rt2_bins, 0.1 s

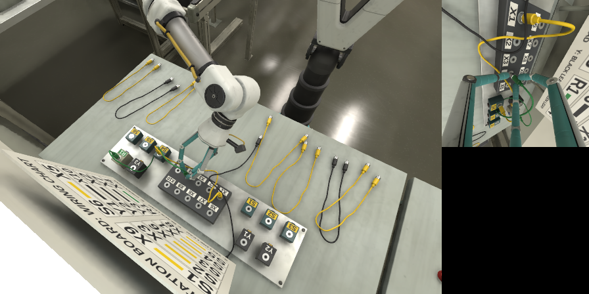R 614 -246 73, 54 -29 -79, 69 -38 61, 20, tips 0 -22 199, 11 7 200, -11 8 200. Base. Camera 772 -46 688, -40 -22 -89, -45 89 -2

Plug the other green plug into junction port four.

0 128 128 128 128 128 128 248 128 128 128 128 128 128 128 128 128 128 128 128
